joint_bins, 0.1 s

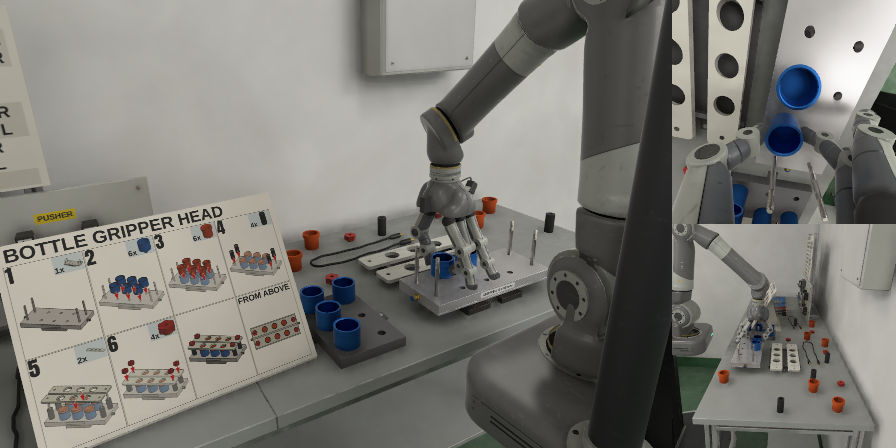R joints 13 -1 6 130 -16 60 150, 418 -43 80, -1 0 -100, -99 -12 1, 38, tips 0 -32 175, 30 102 174, 0 30 178, -30 95 176. Torso joints 680. Base. Camera -268 625 524, 80 -48 -36, -53 -85 -4

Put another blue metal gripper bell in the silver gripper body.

128 129 128 129 128 126 129 39 128 128 128 128 128 128 128 128 128 128 128 128 128 128 128 128
